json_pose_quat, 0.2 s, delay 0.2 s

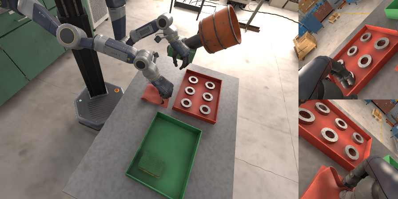R 539 319 883, 2 3 -100, 69 72 4, 0, tips 15 35 126, 25 49 125, 6 52 127, -10 43 56, -22 42 51. L 427 459 948, 12 7 -99, -86 -50 -14, 16, tips 15 -31 124, 24 -62 125, 6 -62 125, -10 -40 66, -21 -39 59. Camera 924 19 1511, -50 28 -82, 40 92 7
{"right": {"position": [0.539, 0.319, 0.883], "rotation": [0.004, 0.373, 0.928, 0.017], "gripper": 0.000, "thumb": [0.015, 0.035, 0.126], "index": [0.025, 0.049, 0.125], "middle": [0.006, 0.052, 0.127], "ring": [-0.010, 0.043, 0.056], "little": [-0.022, 0.042, 0.051]}, "left": {"position": [0.427, 0.459, 0.948], "rotation": [0.060, -0.864, 0.498, -0.036], "gripper": 0.016, "thumb": [0.015, -0.031, 0.124], "index": [0.024, -0.062, 0.125], "middle": [0.006, -0.062, 0.125], "ring": [-0.010, -0.040, 0.066], "little": [-0.021, -0.039, 0.059]}}

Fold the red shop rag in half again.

{"right": {"position": [0.539, 0.319, 0.878], "rotation": [0.005, 0.373, 0.928, 0.016], "gripper": 0.015, "thumb": [0.015, 0.029, 0.125], "index": [0.024, 0.065, 0.126], "middle": [0.006, 0.066, 0.126], "ring": [-0.010, 0.040, 0.062], "little": [-0.021, 0.040, 0.058]}, "left": {"position": [0.427, 0.460, 0.948], "gripper": 0.027, "thumb": [0.015, -0.026, 0.124], "index": [0.024, -0.068, 0.125], "middle": [0.006, -0.068, 0.125], "little": [-0.020, -0.039, 0.059]}}
